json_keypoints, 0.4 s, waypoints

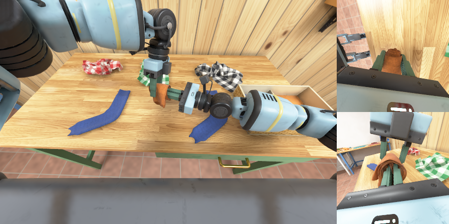R 518 14 932, 35 94 -3, 94 -35 7, 6. L 525 50 929, -31 12 -94, 88 -33 -34, 40. Base. Head 0 55. Camera 204 0 1243, 57 0 -82, 0 -100 0
{"right": {"points": [476.0, -97.9, 935.8, 505.6, 19.0, 930.8, 530.0, 9.9, 932.7]}, "left": {"points": [562.9, 34.7, 1041.6, 551.6, 39.5, 918.5, 498.6, 59.6, 938.9]}, "base": [0.0, 0.0, 0.000], "head": [0.001, 0.960]}

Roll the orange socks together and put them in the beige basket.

{"right": {"points": [475.7, -97.5, 935.8, 505.2, 19.4, 931.0, 529.5, 10.5, 932.8]}, "left": {"points": [563.1, 34.4, 1041.6, 547.4, 40.9, 920.2, 503.2, 57.7, 937.2]}, "base": [0.1, 0.0, 0.000]}
